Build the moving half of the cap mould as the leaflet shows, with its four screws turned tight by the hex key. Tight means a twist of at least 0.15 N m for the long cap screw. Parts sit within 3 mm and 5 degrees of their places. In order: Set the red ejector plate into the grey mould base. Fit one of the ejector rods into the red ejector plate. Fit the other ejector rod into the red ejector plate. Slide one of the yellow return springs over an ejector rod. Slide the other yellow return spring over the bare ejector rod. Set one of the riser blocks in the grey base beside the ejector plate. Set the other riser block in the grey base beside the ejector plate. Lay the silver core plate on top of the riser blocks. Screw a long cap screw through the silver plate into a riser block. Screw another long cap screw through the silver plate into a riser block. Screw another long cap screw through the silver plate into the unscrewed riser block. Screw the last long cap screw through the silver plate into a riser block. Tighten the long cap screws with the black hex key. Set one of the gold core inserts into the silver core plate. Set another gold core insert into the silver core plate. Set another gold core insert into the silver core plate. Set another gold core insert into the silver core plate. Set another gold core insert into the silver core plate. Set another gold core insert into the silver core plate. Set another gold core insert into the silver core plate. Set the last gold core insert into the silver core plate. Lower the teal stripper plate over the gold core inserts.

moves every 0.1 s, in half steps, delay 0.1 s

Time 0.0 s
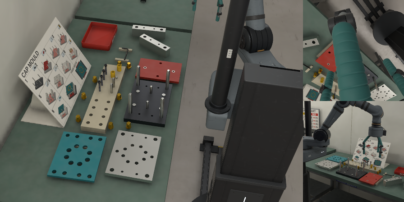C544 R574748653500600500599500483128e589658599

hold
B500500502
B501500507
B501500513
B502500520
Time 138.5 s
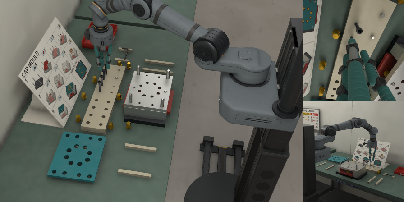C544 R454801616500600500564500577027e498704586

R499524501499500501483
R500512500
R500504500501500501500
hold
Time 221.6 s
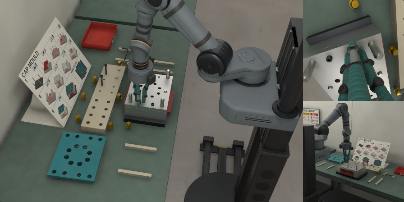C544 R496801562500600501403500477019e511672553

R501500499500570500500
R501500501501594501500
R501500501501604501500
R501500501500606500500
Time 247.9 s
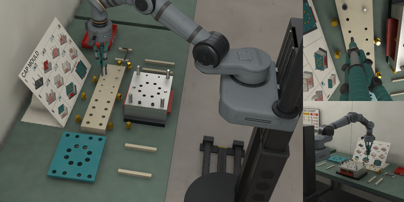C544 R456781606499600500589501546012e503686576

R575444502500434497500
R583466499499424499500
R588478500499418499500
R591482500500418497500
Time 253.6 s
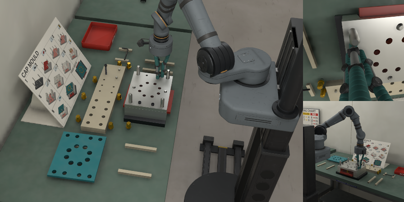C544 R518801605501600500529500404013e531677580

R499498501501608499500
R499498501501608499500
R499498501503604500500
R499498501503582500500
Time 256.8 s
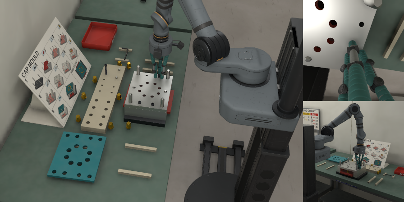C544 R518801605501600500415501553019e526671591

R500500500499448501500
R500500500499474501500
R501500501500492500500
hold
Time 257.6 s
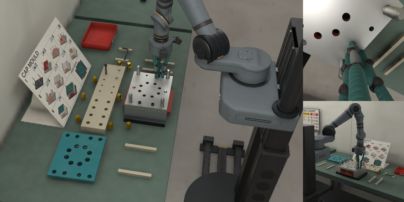C544 R518801605501600500410501543013e526671592

R499500501501594499500e505504483
R499500501503606500500
R499500501503608500500
R499500501501608501500
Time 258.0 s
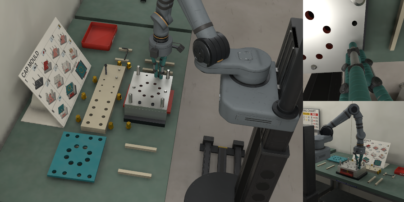C544 R518801605501600500463500593012e527672588

R499498501501608501500
R499498501503608500500
R499498501501608499500
R499498501501608501500
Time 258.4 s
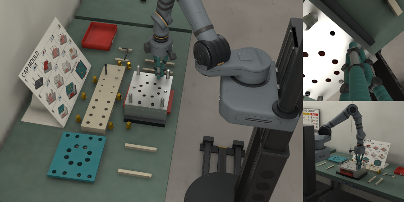C544 R518801605502600500542499591012e528673586

R499498501501606501500
R499498501503606500500
R499498501503608500500e508508480
R499498501503608500500
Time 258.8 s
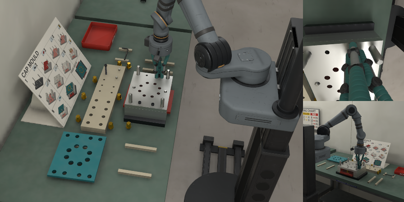C544 R518801605501600500594499533012e529675583

R499498501503608500500
R499498501503608500500
R499498501503606500500
R499498501503606500500
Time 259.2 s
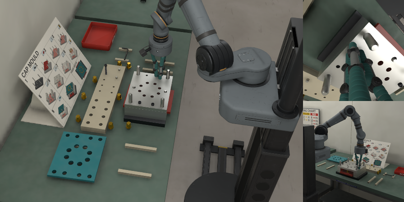C544 R518801605502600500589498455012e530676581

R499498501503608500500
R499498501503608500500
R499498501503608500500
R499498501503606500500
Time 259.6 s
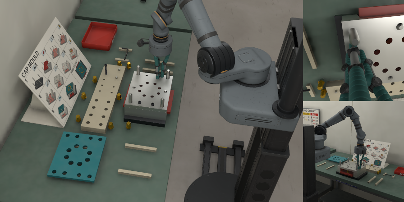C544 R518801605502600500529499404012e531677580

R500498500503606500500
R500498500503608500500
R500498500503604500500
R499498501501582501500
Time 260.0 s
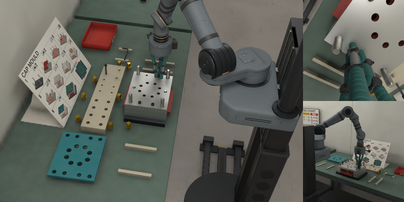C544 R518801605501600500452501412012e532678578

R499498501500550500507
R499498501500508500500
R500498500500470500500
R501500499500432500500
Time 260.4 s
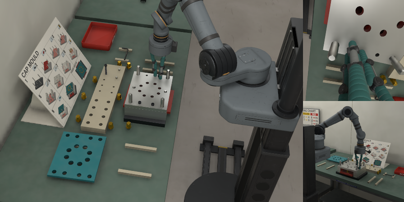C544 R518801605501600500442501418019e532678578

R501500499500406500500
R499502499497394500500
R500502500497392500500
R500500500497392500500
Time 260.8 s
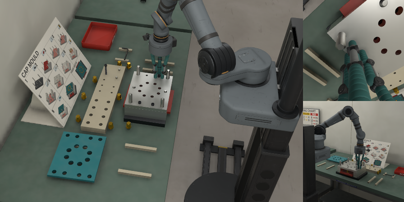C544 R518801605501600500514500401019e531677580

R500500500499392501500
R501500499499394501500
R500500500499394501500
R500500500499392499500
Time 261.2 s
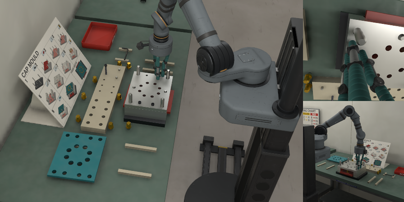C544 R518801605501600500581499441019e530675581

R500500500499392499500
R500500500497392500500
R500500500499392501500e499500507
R500500500499392501500
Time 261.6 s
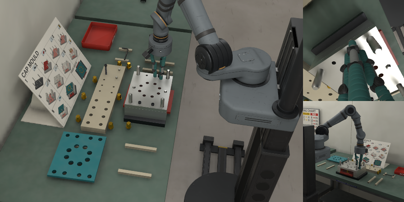C544 R518801605501600500598499517019e529675583

R500500500497392500500
R500500500497392500500
R500500500497392500500
R500500500499392501500
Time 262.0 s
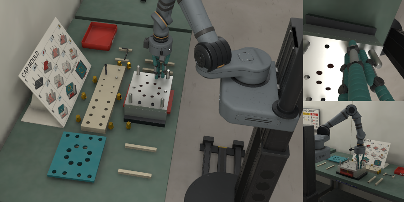C544 R518801605501600500564499577019e529674585

R500500500499392501500
R500500500500392500500
R500500500499394499500
R500500500497392500500
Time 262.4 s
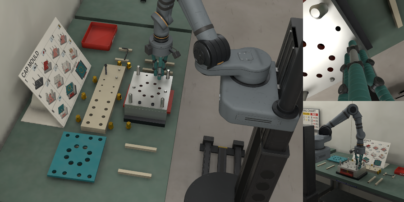C544 R518801605501600500478500598019e527672588

R500500503497392500500
R501500501497394500500
R500500500499398501500
R500500500500418500500
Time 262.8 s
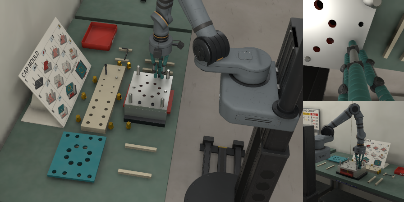C544 R518801605501600500421501561019e526672590

R500500500500446500500
R499500499500474500500
R500500500
hold
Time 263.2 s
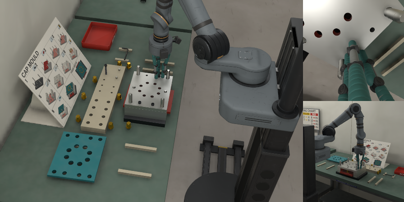C544 R518801605501600500405501530019e526671592

hold
R500500500500518500492
R500500500500540500500
R500500500500570500500e507504487
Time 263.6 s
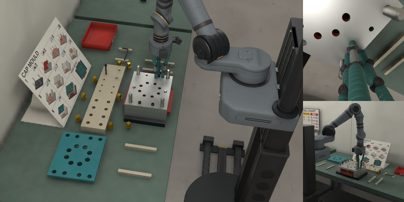C544 R518801605501600500410501544015e526671591

R500500500500594500500
R499500501503604500500
R499500501503606500500
R499500501503608500500
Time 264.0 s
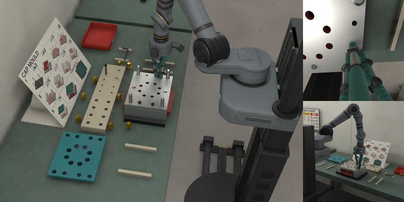C544 R518801605501600500463500593013e527672588

R499500501503608500500
R499500501500608500500
R499500501501608501500
R499500501503608500500
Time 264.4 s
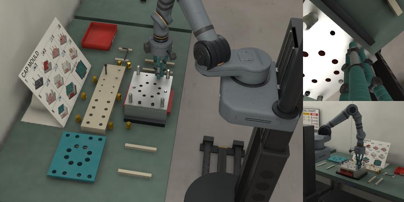C544 R518801605501600500542500591013e528673586

R499500501503606500500
R499500501501608501500
R499500501501608501500
R499500501503608500500
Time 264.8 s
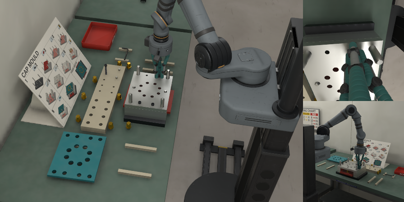C544 R518801605501600500595499532013e529674584

R499500501503606500500
R499500501503606500500e507504484
R499498501503608500500
R499498501503608500500
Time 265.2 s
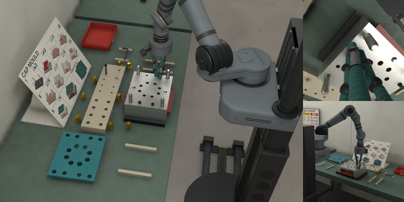C544 R518801605501600500589499454013e530676581

R499498501501606501500
R499498501501608501500
R499498501503608500500
R499498501501608499500
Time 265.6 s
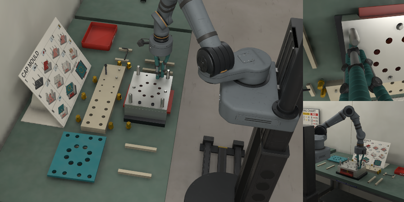C544 R518801605501600500529500404013e531677580

R500498500501606499500
R500498500503606500500
R500498500503604500500
R500498500503582500500
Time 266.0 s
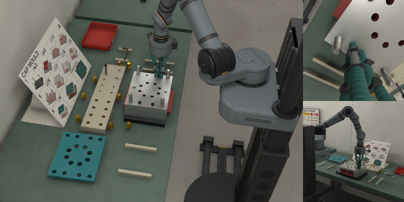C544 R518801605501600500452501412013e532677579

R500498500500550500506
R500498500500508500500
R500498500500470500500
R499500499500432500500
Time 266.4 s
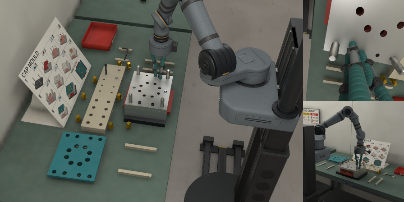C544 R518801605501600500443501418019e532677578

R500502500497406500500
R500502500497394500500
R500500500499392501500e500498503
R500500500500392500500
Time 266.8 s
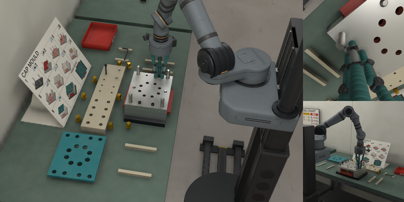C544 R518801605501600500503500400019e531677580

R501500499499392499500
R500500500497392500500
R499500501497394500500
R500500500499394501500
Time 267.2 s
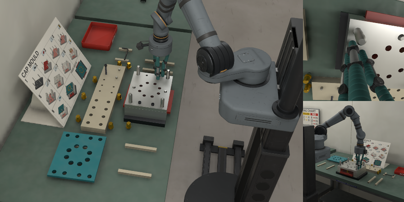C544 R518801605501600500581499441019e530676581

R501500499499392501500
R500500500499392501500
R500500500497392500500
R500500500497394500500
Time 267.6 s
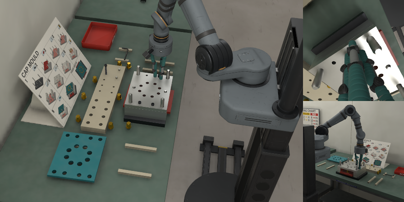C544 R518801605501600500598499517019e529675583

R500500500497392500500
R500500500500392500500
R500500500499392501500
R500500500497392500500
